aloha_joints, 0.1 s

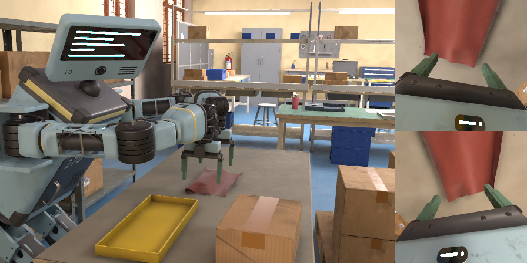R joints 126 5 -84 80 90 -96 -14, 524 40 48, -1 1 -100, 100 0 -1, 103. L joints 127 49 -85 104 93 -96 -35, 525 249 49, 0 0 -100, -100 1 0, 104. Torso joints 277. Base. Camera 831 -1191 449, -25 95 -19, 97 26 1
[2.213, 0.851, -1.478, 1.814, 1.619, -1.682, -0.615, 0.94, 2.198, 0.082, -1.458, 1.397, 1.574, -1.681, -0.253, 0.94, 0.277, 0.000, 0.000, 0.000]

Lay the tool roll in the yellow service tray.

[2.224, 0.884, -1.494, 1.812, 1.623, -1.675, -0.650, 0.94, 2.198, 0.037, -1.458, 1.352, 1.569, -1.678, -0.254, 0.94, 0.277, -0.001, -0.014, 0.000]
